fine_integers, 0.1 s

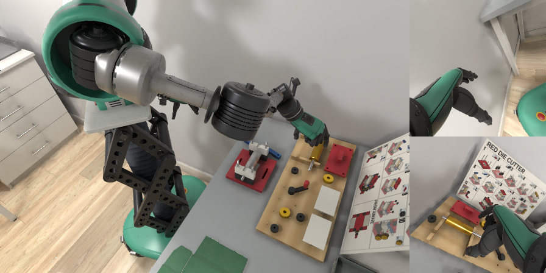R 563 -208 894, 15 4 -99, 70 -71 8, 56, tips 15 -1 124, 15 95 125, 6 44 74, -10 40 66, -21 39 59. L 185 247 745, 0 0 -100, -100 0 0, 96, tips 15 12 123, 21 -106 124, 4 -106 125, -13 -107 122, -28 -104 102. Base. Camera 126 -722 1579, 10 69 -72, 97 -24 -9
56341,-20751,89390,28774,11898,2385,5562,1476,-128,12433,1519,9493,12528,603,4375,7415,-965,4036,6560,-2148,3924,5930,18479,24657,74459,-22181,22216,20,9600,1505,1200,12308,2110,-10567,12423,399,-10621,12530,-1255,-10689,12155,-2816,-10438,10222,0,0,0

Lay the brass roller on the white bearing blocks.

59610,-20305,87368,28608,11856,2589,5601,1506,-212,12429,1523,9498,12526,605,4382,7378,-968,4032,6509,-2093,3925,5882,18457,24653,74444,-22183,22221,12,9600,1503,1198,12309,2111,-10565,12424,399,-10619,12530,-1256,-10691,12154,-2816,-10437,10222,3,0,0
